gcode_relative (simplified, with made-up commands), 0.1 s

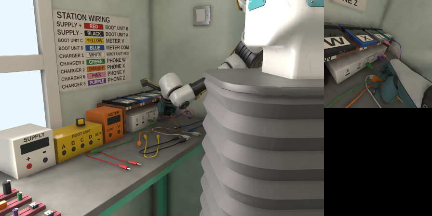R 240 -583 48, 25 -16 -96, -22 -97 11, 4, tips 18 33 106, 18 60 109, 6 45 63, -10 43 56, -22 42 51. Base. Camera 260 521 361, -3 -97 -23, -100 3 0

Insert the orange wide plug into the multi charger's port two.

G91 G1 X1.0 Y-0.1 Z-0.2 A0.0 B0.0 C0.0 S0.0
